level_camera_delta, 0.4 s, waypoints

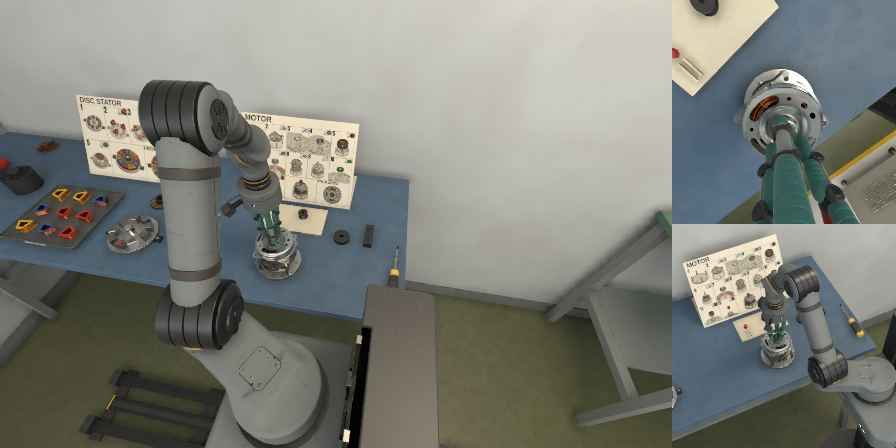R -183 673 540, 0 100 1, 99 0 -17, 28. Base. Camera 816, 0 76 65, 100 0 0

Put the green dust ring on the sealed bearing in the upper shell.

R501504500500500500484
